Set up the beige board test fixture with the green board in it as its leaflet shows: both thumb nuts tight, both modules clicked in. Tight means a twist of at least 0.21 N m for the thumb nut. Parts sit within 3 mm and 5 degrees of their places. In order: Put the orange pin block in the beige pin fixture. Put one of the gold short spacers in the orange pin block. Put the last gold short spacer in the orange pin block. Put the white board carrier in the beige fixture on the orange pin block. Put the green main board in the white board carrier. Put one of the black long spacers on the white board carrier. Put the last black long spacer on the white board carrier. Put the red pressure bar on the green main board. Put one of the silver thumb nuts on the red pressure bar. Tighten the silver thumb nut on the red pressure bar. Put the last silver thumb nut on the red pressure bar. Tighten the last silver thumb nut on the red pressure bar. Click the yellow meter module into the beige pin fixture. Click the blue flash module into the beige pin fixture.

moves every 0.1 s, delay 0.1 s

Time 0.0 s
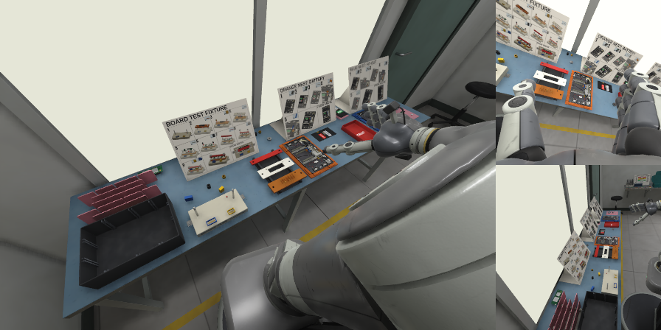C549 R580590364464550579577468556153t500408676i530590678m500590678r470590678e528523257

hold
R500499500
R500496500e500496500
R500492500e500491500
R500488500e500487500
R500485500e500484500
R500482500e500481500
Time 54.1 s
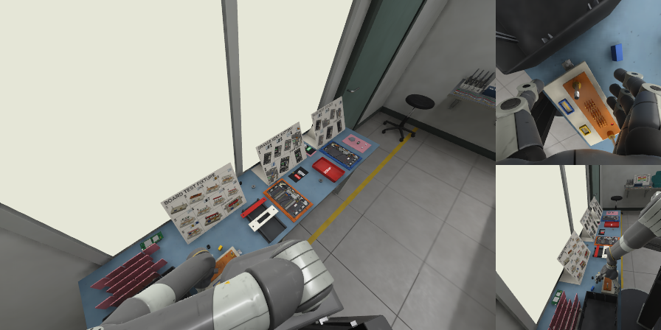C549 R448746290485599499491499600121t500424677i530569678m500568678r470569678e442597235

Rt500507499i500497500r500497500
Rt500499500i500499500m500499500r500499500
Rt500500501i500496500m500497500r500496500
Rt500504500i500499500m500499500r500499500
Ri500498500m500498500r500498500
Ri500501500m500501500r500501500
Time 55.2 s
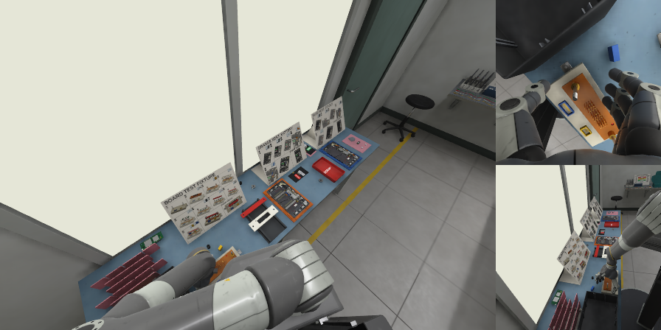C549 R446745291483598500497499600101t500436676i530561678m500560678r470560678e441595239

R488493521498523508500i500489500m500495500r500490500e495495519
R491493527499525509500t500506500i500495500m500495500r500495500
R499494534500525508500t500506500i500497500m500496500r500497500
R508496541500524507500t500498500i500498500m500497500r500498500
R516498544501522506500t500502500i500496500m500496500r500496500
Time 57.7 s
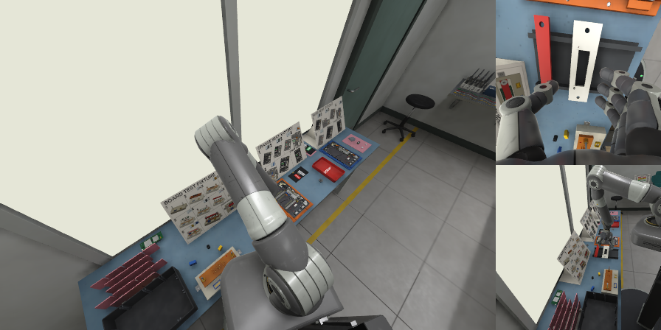C549 R521740368498600502567502426073t500451676i530546678m500547678r470546678e479584348

hold
R500501500
R499500499500500500500
hold
hold
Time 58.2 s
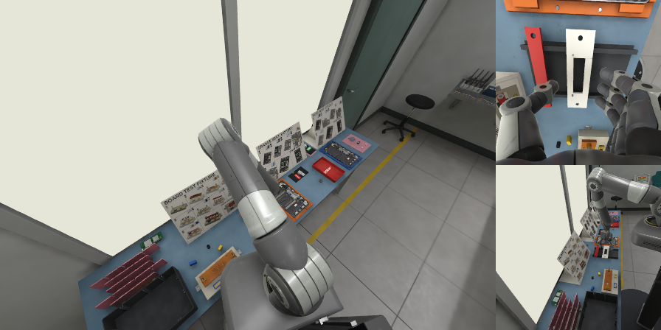C549 R523743369500600500563500423073t500451676i530546678m500547678r470546678e480587350

hold
R500511499
R500522499
R500522499500499500500
R500516499
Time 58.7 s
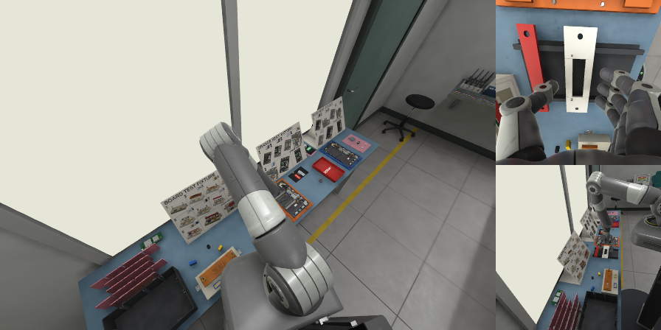C549 R523749369500600500564500423073t500451676i530546678m500547678r470546678e480591352

R500514499
R500512500
R500508500
hold
hold
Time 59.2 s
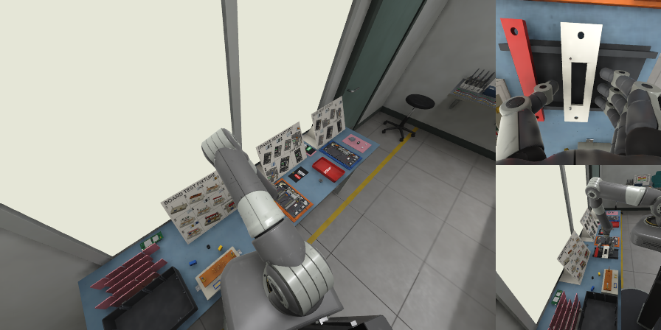C549 R523755368500600500564500423073t500451676i530546678m500547678r470546678e479598353

hold
R500500501t500508500i500492500m500492500r500492500
R499501501t500512500i500488500m500488500r500488500
Rt500512500i500488500m500488500r500488500
R500500500t500503500i500498500m500499500r500498500
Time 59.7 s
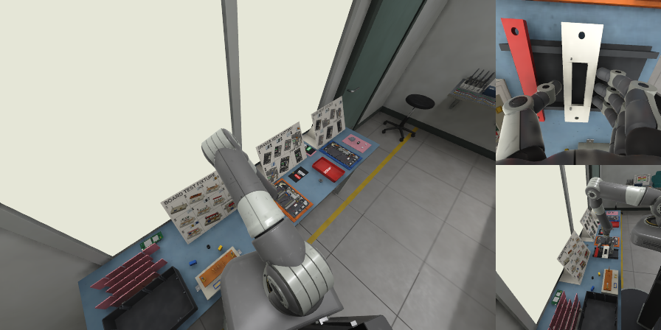C549 R523755369500600500564500423057t500458676i530538678m500538678r470538678e479599354

Rt500513497i500494499m500494499r500494499
Rt500525493i500488497m500488497r500488497
Rt500532489i500483496m500483496r500483496
R500500500t500530490
Rt500531489i500481495m500481495r500481495
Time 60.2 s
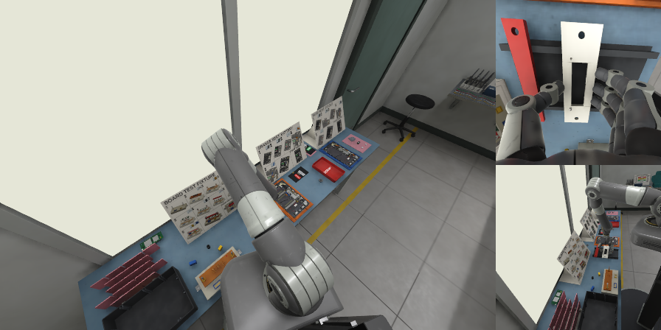C549 R523755369500600500564500423050t500463675i530536678m500536678r470536678e479599354

hold
Rt500530490
hold
R500498500
R501488499500502500500
R502477498500505500500
R506469495501514499500
R511464491501523499500
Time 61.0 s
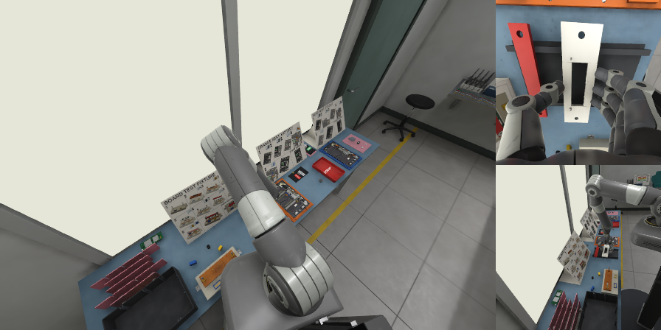C549 R524750368500600500561500421050t500463675i530536678m500536678r470536678e480594352

R516460488500528500500e509463490
R520458485500530500500
R519462485499529501500
R516468487499526501500
R513476491499520501500
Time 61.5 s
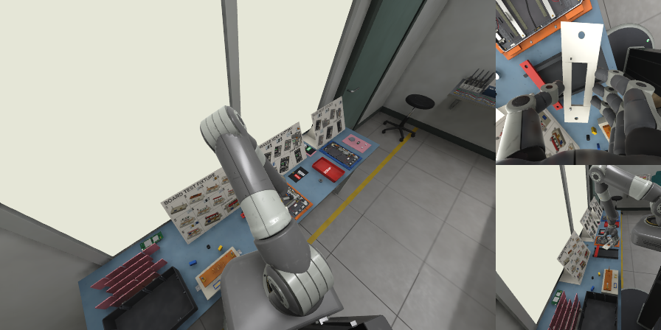C549 R532729362500600501514501401050t500463675i530536678m500536678r470536678e485573347

R509483494499513500500
R505491497499506500500
R501498499499502500500
hold
hold
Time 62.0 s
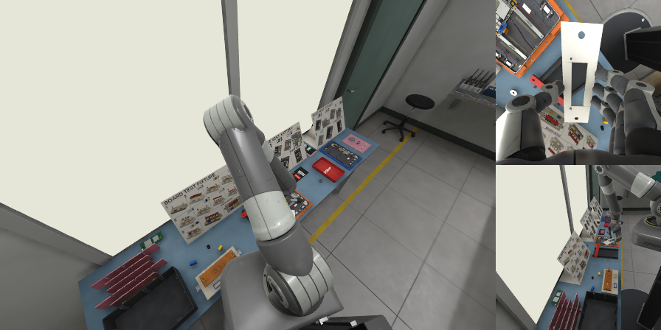C549 R536721359500600500491500400050t500463675i530536678m500536678r470536678e488566344

hold
B500500505
B499500513
B497500523
R499499500 B496500532
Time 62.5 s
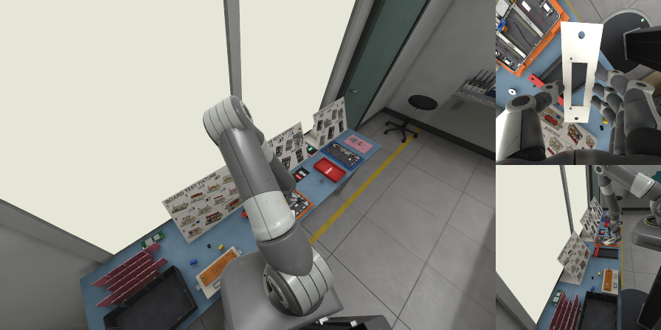C549 R536721359500600500491500400050t500463675i530536678m500536678r470536678e488567343

B496500541
B495500548
R499500500 B494500555
B494500562
B493500567
